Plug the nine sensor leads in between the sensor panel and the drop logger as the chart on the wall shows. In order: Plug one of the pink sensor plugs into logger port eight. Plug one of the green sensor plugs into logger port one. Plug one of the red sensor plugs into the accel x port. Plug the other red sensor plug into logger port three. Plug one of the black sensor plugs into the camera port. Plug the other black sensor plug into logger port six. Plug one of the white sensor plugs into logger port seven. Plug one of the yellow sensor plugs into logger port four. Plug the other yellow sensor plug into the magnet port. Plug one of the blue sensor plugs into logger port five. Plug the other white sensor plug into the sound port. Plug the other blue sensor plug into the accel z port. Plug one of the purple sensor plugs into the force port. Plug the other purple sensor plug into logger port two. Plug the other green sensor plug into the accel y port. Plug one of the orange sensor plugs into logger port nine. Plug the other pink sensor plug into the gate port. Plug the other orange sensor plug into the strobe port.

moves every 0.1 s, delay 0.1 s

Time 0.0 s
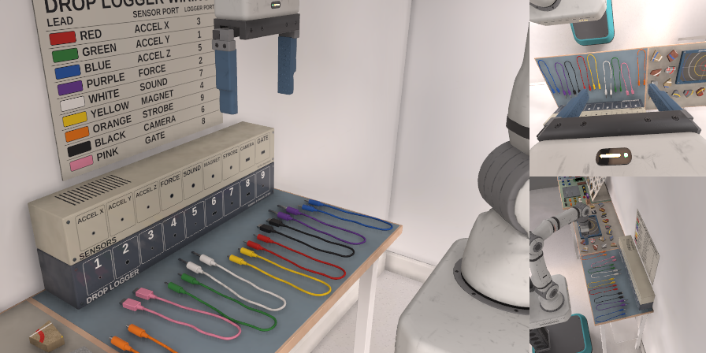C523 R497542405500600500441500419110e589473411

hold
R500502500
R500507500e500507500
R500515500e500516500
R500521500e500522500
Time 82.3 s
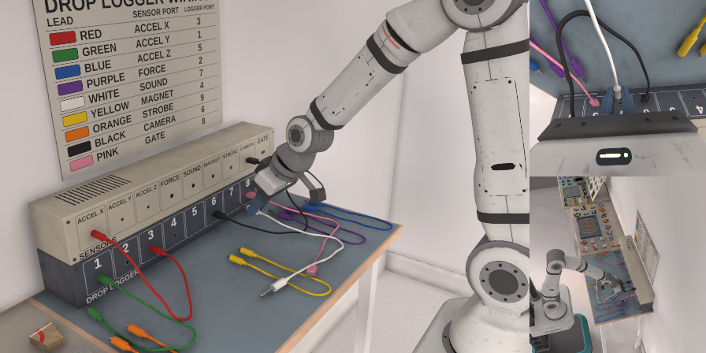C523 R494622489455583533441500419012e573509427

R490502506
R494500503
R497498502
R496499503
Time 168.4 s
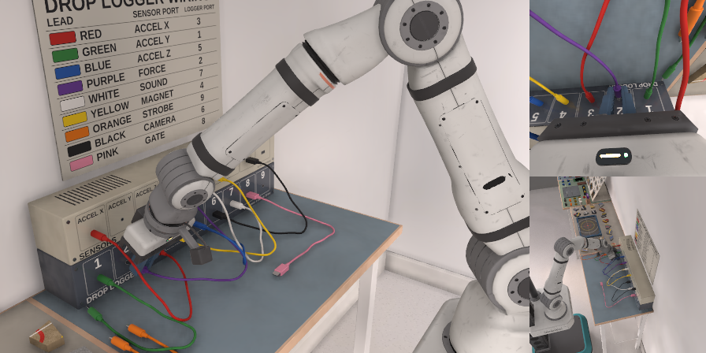C523 R445622435457584532441501419012e546518413

R491500506
R489500507
R487500508
R489500508
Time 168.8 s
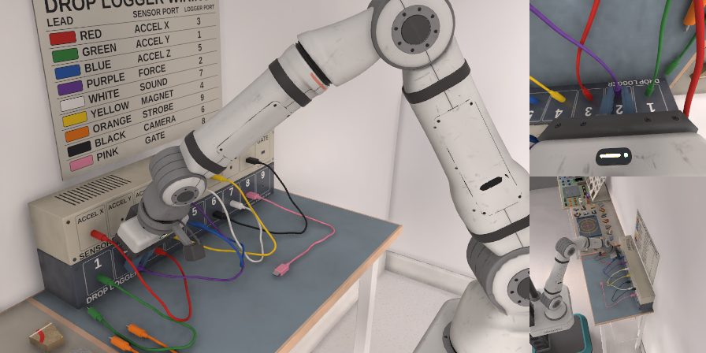C523 R442622437458585532441501419012e543519414

R492500506
R493500505
R496500502
R500500500
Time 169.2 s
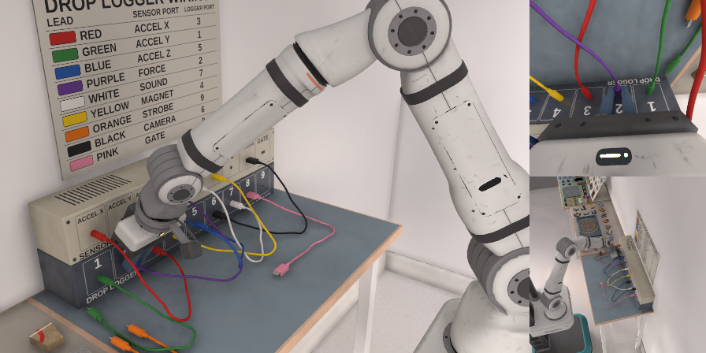C523 R442622437458585532441501419012e542520414

R501500499501500502500
hold
hold
R500500500500500500515
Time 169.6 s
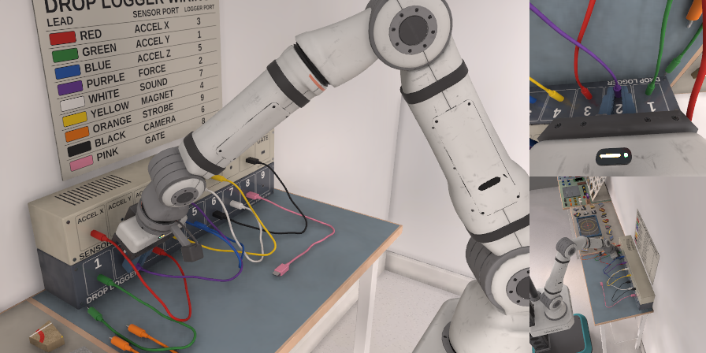C523 R442622437457584533441501419012e543519414

R500500500500500500512
hold
hold
R500499500
hold
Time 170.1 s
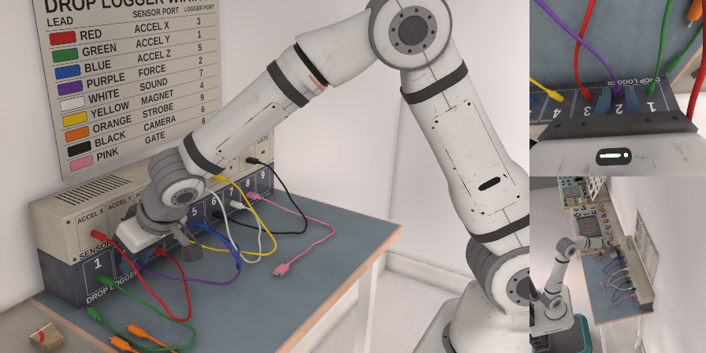C523 R442622437457584533441501419024e543519414

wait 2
R506488496500500500503
R512475491
R515458483500501501500
R512450477501503501495
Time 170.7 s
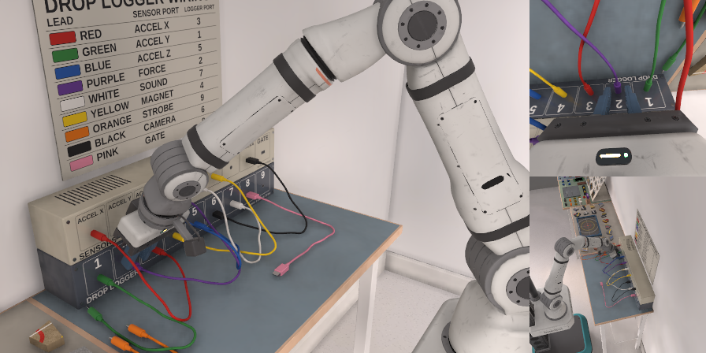C523 R444617435457584533441501419027e547517413

R498447472502506503500
R484452471503508504500
R475467473504509504500
R475483476504509504500
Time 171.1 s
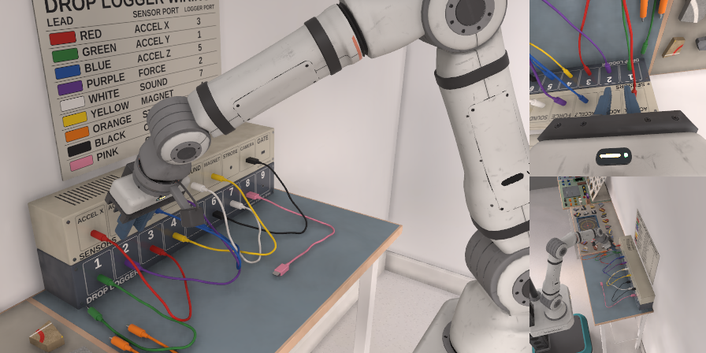C523 R444597425456581538435500424022e555513409

R480507481503506503500
R484528486502504502500
R488548489
R490557490
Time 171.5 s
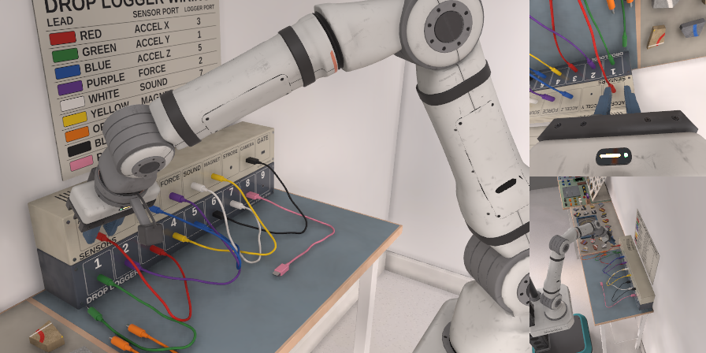C523 R435600416457578546428501431022e543519403

R494551493
R496536496
R498518497
hold
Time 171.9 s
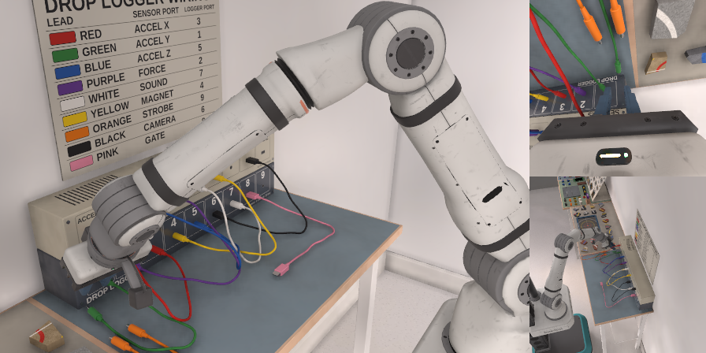C523 R432618414457578546428501431022e536524401

hold
hold
hold
R500508500
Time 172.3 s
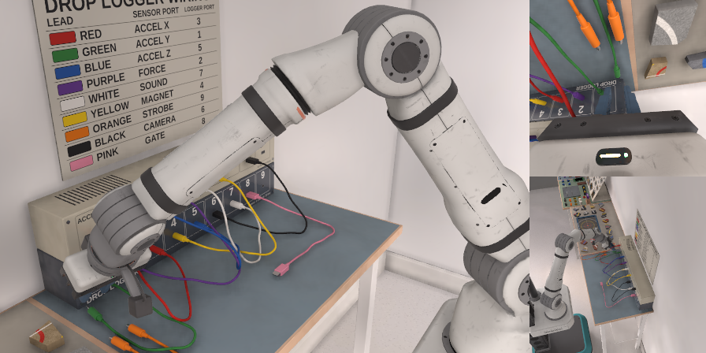C523 R432619413457578546428501431022e535525401

R500516500
R499521500500499500500
R499519499
R500516499
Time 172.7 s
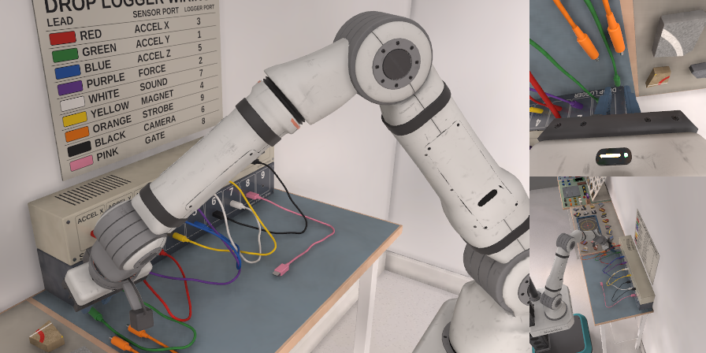C523 R431626413456578546428501430022e532527400

R500513499
R500508500
R500503500
hold
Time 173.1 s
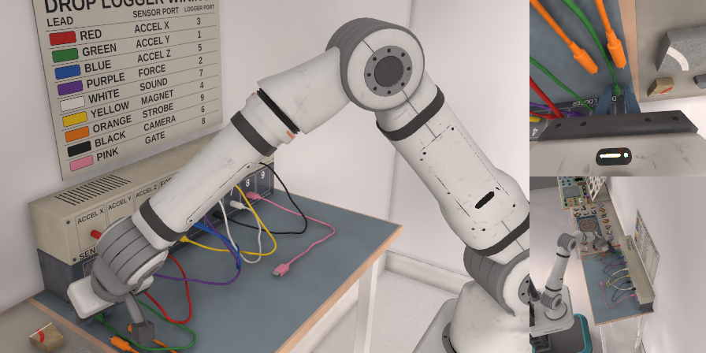C523 R431630413456577546428500430022e531528400

R500502500500500499477
hold
hold
hold
hold
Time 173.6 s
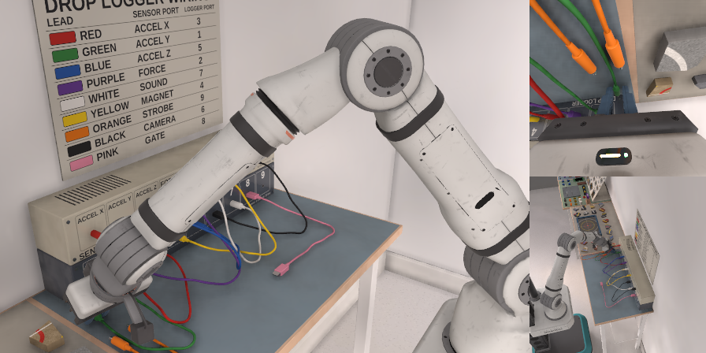C523 R431630413456578546428501430011e530529400

hold
hold
hold
R507497495
R513490489
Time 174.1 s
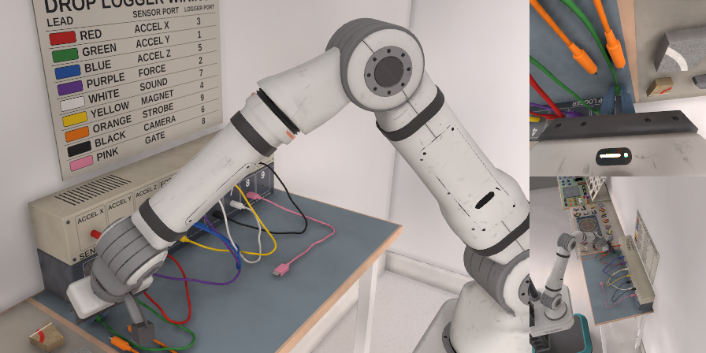C523 R431630413456578546428501430010e530528400

R515471488500499500500
R513454492
R509441498
R506437502500499500500
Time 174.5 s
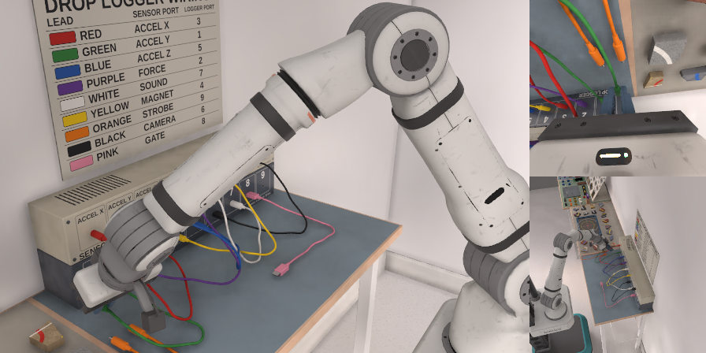C523 R437616409456578545429501430010e542521400

R506440505500498500500
R507447505500497500500
R507463503500497500500
R507477504500497500500
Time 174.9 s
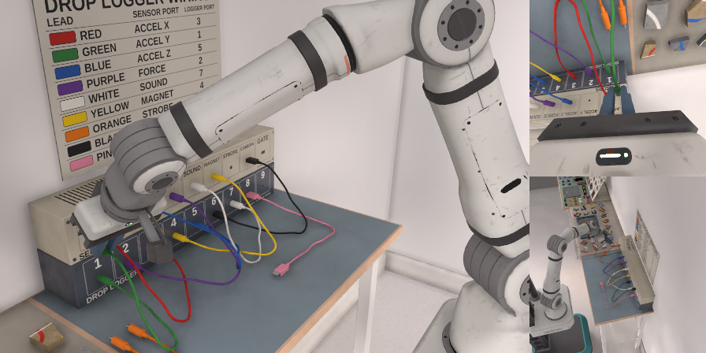C523 R440593410454578543431500427010e553515403

R511487511500496500500
R516491519500495500500
R518496523500496500500
R515501522500497500500
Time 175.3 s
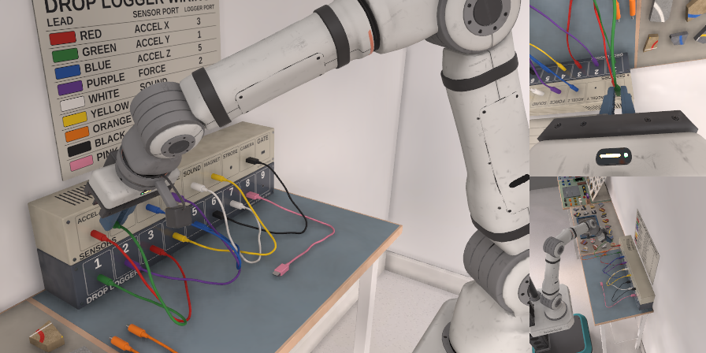C523 R445588416452578540436500423010e561511406

R511505520500498499500
R510508520500498499500
R506516524500498500500
R503524528500498500500
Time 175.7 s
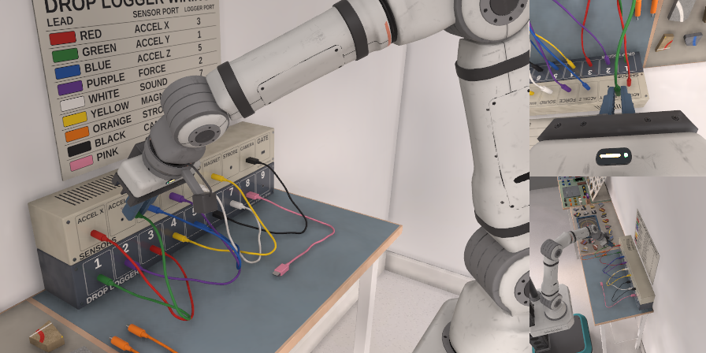C523 R450590424451578539439501421010e564510409

R497527523500498500500
R493523514
R494513506
hold
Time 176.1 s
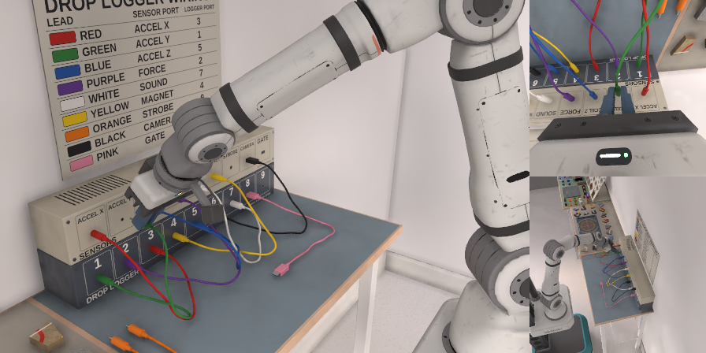C523 R448600432450578538440501420010e560511411

hold
hold
R496500502
R492499505
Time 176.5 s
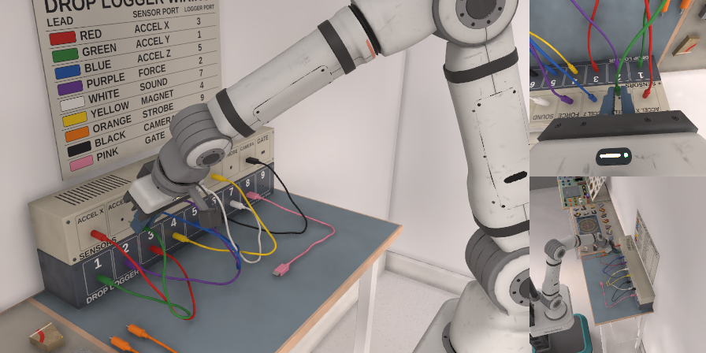C523 R448601432450578538440501420010e559512411

R491499505
R494500503
R497500501
R498500502
